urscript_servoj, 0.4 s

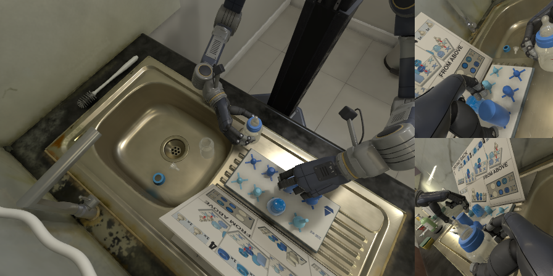R joints 36 18 -60 81 90 -52 1, 443 81 210, -36 90 -26, 93 37 0, 48, tips 15 14 124, 21 77 126, 4 77 125, -12 78 121, -27 73 109. L joints 62 42 -56 98 57 -83 -24, 500 261 241, 2 -4 -100, -82 57 -4, 58, tips 15 -10 124, 23 -83 125, 6 -83 125, -10 -40 66, -21 -39 59. Torso joints 637. Base. Camera 748 197 835, -28 -30 -91, -66 75 -4
servoj([0.6286, 0.3110, -1.0474, 1.4214, 1.5681, -0.9063, 0.0121]) # right
rq_move(126) # right
set_thumb([0.015, 0.014, 0.124]) # right
set_index([0.021, 0.077, 0.126]) # right
set_middle([0.004, 0.077, 0.125]) # right
set_ring([-0.012, 0.078, 0.121]) # right
set_little([-0.027, 0.073, 0.109]) # right
servoj([1.0800, 0.7384, -0.9747, 1.7108, 1.0032, -1.4549, -0.4205]) # left
rq_move(102) # left
set_thumb([0.015, -0.010, 0.124]) # left
set_index([0.023, -0.083, 0.125]) # left
set_middle([0.006, -0.083, 0.125]) # left
set_ring([-0.010, -0.040, 0.066]) # left
set_little([-0.021, -0.039, 0.059]) # left
set_torso([0.637])
set_base([0.000, 0.000, 0.0000])

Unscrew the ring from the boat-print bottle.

servoj([0.6282, 0.3114, -1.0470, 1.4204, 1.5691, -0.9065, 0.0113]) # right
rq_move(165) # right
set_thumb([0.016, 0.055, 0.112]) # right
set_index([0.020, 0.056, 0.121]) # right
set_middle([0.005, 0.064, 0.121]) # right
set_ring([-0.012, 0.073, 0.121]) # right
servoj([1.0343, 0.8119, -0.9389, 1.7229, 1.0778, -1.5184, -0.4178]) # left
set_thumb([0.015, -0.011, 0.124]) # left
set_ring([-0.010, -0.040, 0.065]) # left
set_base([0.000, 0.000, -0.0001])
